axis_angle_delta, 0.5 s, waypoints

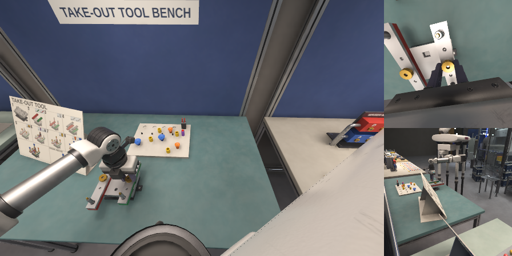R 595 45 94, 0 0 -100, -51 -86 0, 29. Base. Camera 242 -40 627, 62 -35 -70, -49 -87 0

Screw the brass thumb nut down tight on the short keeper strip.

position: 0.0 0.0 0.1; rotation: 0.03 0.01 -1.00 0.4; gripper: 4.4
base: 0.0 0.0 0.0
